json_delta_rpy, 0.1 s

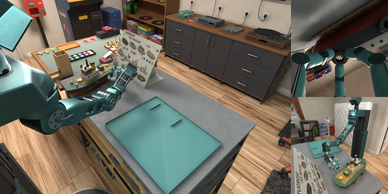R 583 429 915, -21 93 -30, -55 15 82, 25, tips 0 -20 152, 18 10 152, -19 11 152. Base. Camera 42 -527 1586, 52 58 -63, 75 -67 0

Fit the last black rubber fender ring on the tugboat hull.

{"arm": {"position": {"x": -0.6, "y": 3.9, "z": -1.6}, "rotation": {"roll": -0.2, "pitch": 0.2, "yaw": 0.0}, "grip": 0.07}}
